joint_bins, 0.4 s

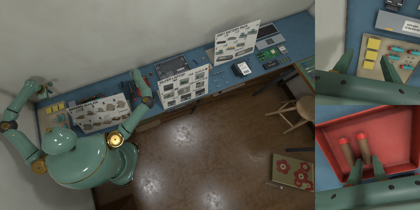R joints 119 65 -123 77 -105 88 72, 536 -498 24, -1 0 -100, -100 -1 1, 23. L joints 128 25 -116 70 148 -102 -20, 618 190 170, 0 0 -100, -100 1 0, 61. Torso joints 222. Base. Camera -100 -482 1354, 29 -8 -95, -33 -94 -2

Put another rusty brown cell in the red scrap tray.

143 131 128 137 121 145 127 54 128 128 128 128 128 128 128 142 128 128 128 128
